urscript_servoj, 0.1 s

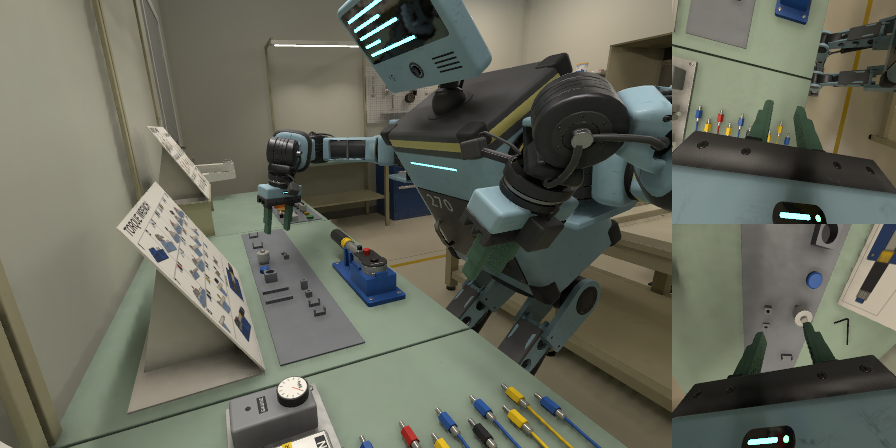R joints 123 52 -87 117 -98 96 -50, 494 -258 100, 15 -12 -98, 91 41 9, 52. L joints 113 97 -64 135 124 -83 -49, 315 319 174, 0 -46 -89, -100 0 0, 30. Torso joints 330. Base. Camera 631 651 368, -31 -91 -28, -94 34 -6
servoj([2.1547, 0.9138, -1.5138, 2.0387, -1.7157, 1.6702, -0.8740]) # right
rq_move(134) # right
servoj([1.9794, 1.6949, -1.1216, 2.3636, 2.1621, -1.4450, -0.8597]) # left
rq_move(185) # left
set_torso([0.330])
set_base([0.000, 0.000, 0.0000])

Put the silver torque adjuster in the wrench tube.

servoj([2.1649, 0.8265, -1.5671, 2.0047, -1.8199, 1.7337, -0.8663]) # right
servoj([1.9791, 1.6954, -1.1220, 2.3635, 2.1625, -1.4440, -0.8604]) # left
set_base([0.000, 0.000, -0.0002])
